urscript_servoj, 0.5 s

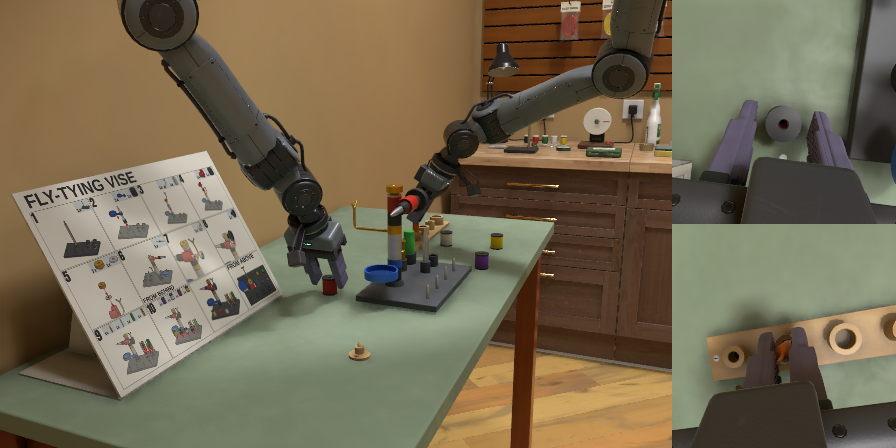R joints 20 17 -45 67 -30 -33 28, 509 -64 66, 35 35 -87, 71 -71 0, 14. L joints 17 57 -88 97 1 -20 45, 266 232 32, 32 -34 -88, -73 -68 0, 44. Torso joints 707. Base. Camera -839 594 424, 92 -32 -24, -33 -94 -3
servoj([0.3572, 0.3002, -0.7880, 1.1692, -0.5207, -0.5837, 0.4906]) # right
rq_move(218) # right
servoj([0.2950, 0.9901, -1.5440, 1.6897, 0.0231, -0.3468, 0.7833]) # left
rq_move(137) # left
set_torso([0.707])
set_base([0.000, 0.000, 0.0000])

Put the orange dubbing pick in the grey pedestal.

servoj([0.3388, 0.3403, -0.7459, 1.3148, -0.6087, -0.6683, 0.5598]) # right
rq_move(231) # right
set_base([0.000, 0.000, -0.0002])
